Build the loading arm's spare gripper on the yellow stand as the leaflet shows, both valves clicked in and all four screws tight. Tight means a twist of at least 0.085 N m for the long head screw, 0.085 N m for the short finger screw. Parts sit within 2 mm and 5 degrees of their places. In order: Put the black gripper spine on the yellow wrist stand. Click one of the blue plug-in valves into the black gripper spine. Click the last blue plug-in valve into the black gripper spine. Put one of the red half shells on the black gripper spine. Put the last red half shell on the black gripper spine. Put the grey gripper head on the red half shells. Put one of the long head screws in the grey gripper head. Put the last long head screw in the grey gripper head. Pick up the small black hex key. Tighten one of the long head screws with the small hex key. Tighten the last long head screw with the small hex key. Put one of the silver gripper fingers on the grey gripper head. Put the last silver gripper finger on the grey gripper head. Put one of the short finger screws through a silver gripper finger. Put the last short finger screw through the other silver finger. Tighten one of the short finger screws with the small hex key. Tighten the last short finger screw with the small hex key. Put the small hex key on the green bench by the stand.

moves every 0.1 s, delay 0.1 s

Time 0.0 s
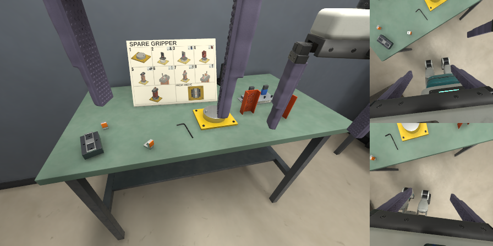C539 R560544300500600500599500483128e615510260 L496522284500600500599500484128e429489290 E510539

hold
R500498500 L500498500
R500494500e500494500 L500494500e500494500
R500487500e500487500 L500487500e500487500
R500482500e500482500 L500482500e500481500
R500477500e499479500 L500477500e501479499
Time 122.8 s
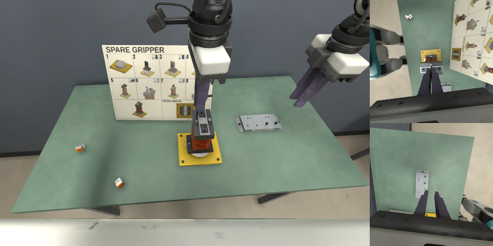C554 R589586332501600500500500400021e627524268 L512574316499600500475500597004e440499295 E500554

L499500501500448500500e503487494
L499500501500448500500
L499500501500447500500
L499500500500447500500
L499499500500447500500
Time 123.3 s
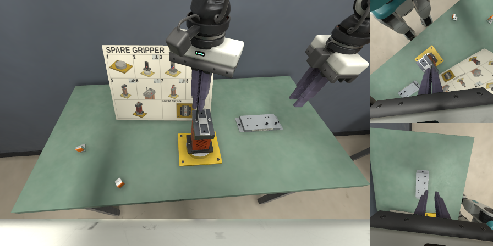C554 R589586333501600500500500400021e627524268 L511575317500600499405500532004e442493292 E500554

L498500500500447500500e505484490
L498500500500448500500
L499499500500448500500
L499499499500447500500
L499500499500447500500
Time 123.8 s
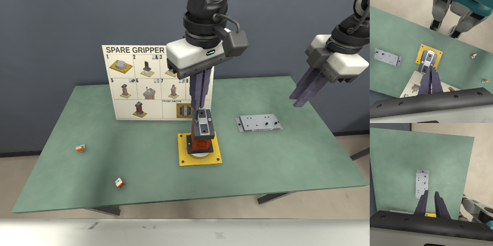C554 R589586332501600500500500400021e627524268 L510574316501600499422500438004e445485287 E500554

L499500499500451500500
L499500499500470500500
L500500499500489501500
L500500500
hold
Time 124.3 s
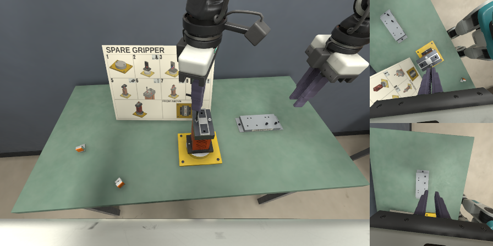C554 R589586332501600500500500400021e627524268 L510574316500600500469500405004e448480283 E500554

hold
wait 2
L500502500
L500503499
L500504499
L500504500500504499500
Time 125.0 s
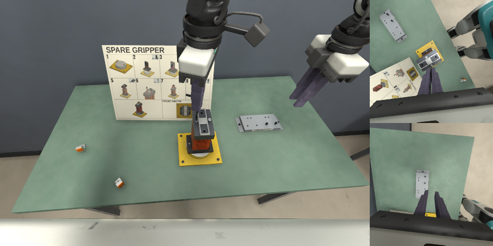C554 R589586332501600500500500400021e627524268 L510575316500600500468500405004e448480283 E500554

L500503501500523499500
L500502501500543500500
L501501502500552500500
L501501502500554500500
L501501501500554500500
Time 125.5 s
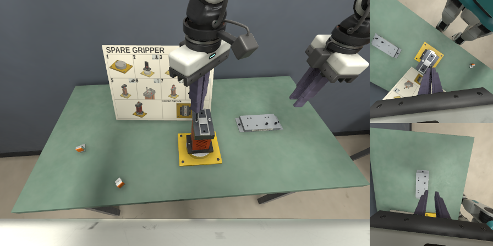C554 R589586333501600500500500400021e627524268 L510576316500600499424500435004e445485287 E500554

L501500501500554500500
L502500501500554500500e496512507
L502499501500554499500
L502500500500554499500
L502500500500554499500
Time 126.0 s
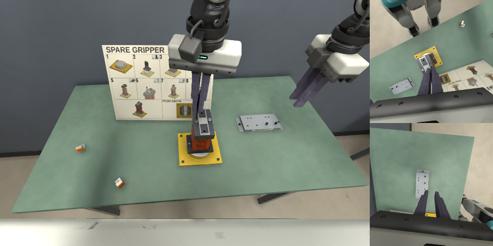C554 R589586332501600500500500400021e627524268 L511576317499600499405499531004e442493292 E500554

L501500499500554499500
L501500499500554499500e496509505
L501500498500554500500
L501501498500554500500
L500501498500554499500
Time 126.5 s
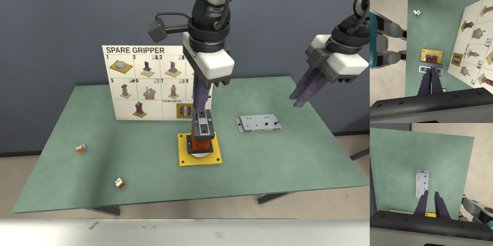C554 R589586333501600500500500400021e627524268 L512576316499600500476499597004e441499295 E500554

L500501498499554499500
L500501498499554500500
L500500498499554500500e498507502
L499500499499554500500
L499500499500554500500
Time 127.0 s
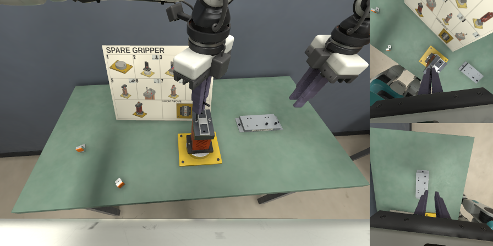C554 R589587332501600500500500400021e627524268 L511576315500600501570500571004e439505297 E500554

L499500499500554500500
L499500500500553500500
L499500500499553500500
L499500500500554500500
L499500500500554500500e498504501
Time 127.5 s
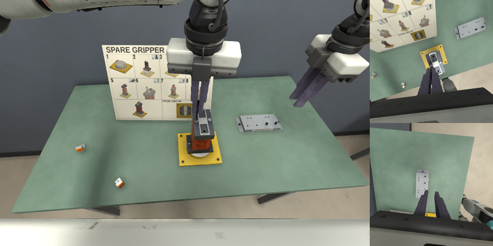C554 R589586332501600500500500400021e627524268 L511576315501600501598500478004e437510299 E500554

L499500501500550500500
L499500501500532501500
hold
L500500500
hold
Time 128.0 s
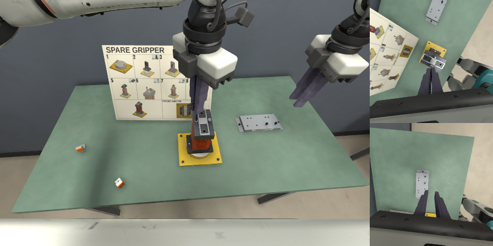C554 R589586333501600500500500400021e627524268 L510576315501600500561500421004e437512299 E500554

hold
L500498500500497500500
L500497500500494500500
L500496500500491500500
L500497500500487500500
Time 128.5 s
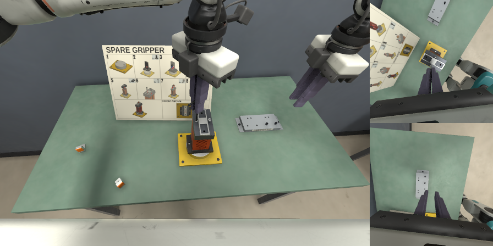C554 R589586332501600500500500400021e627524268 L510576315501600500566500425004e437512299 E500554

L500498499500472500500
L500499499500456500500
L501500499500449500500
L501500500500448499500
L501500500500447499500e501490497
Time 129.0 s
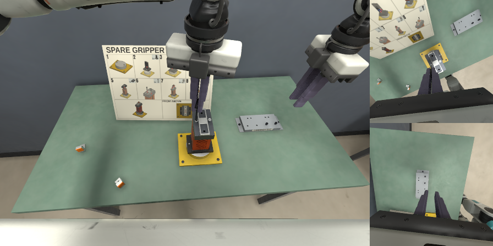C554 R589586333501600500500500400021e627524268 L511575315500600501599500485004e437509298 E500554

L500500500500447500500
L501500500500447500500
L501500500500447499500
L500500501500448499500
L500500501500448500500e503489496
